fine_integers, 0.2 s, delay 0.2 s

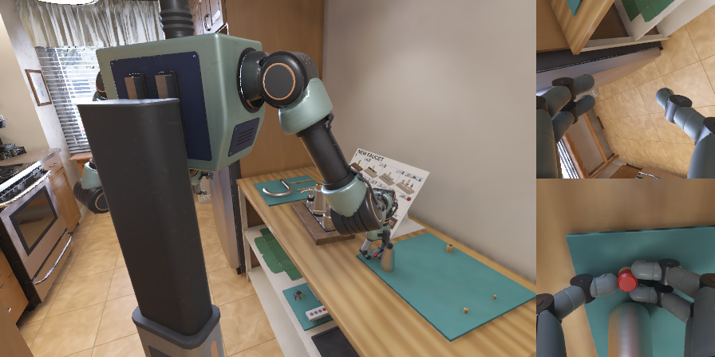R 409 -433 872, 0 0 -100, 71 -71 0, 10, tips 0 -15 129, 12 13 131, -12 11 130. L 459 327 1035, 69 13 -72, -71 -8 -70, 60, tips 0 39 145, 12 -38 147, -12 -38 146. Base. Camera -434 -426 1498, 84 40 -37, 42 -91 -5
40875,-43303,87170,29011,12019,58,952,0,-1478,12880,1152,1308,13077,-1151,1060,12976,45867,32668,103545,-18553,16226,-6233,6016,0,3908,14531,1152,-3795,14678,-1152,-3841,14641,0,0,0

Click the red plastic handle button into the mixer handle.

40884,-43243,87714,29011,12020,57,0,0,-1277,12779,1152,909,12969,-1152,964,12911,45849,32665,103553,-18552,16227,-6231,6014,0,3940,14531,1151,-3834,14672,-1151,-3828,14638,3,-2,3
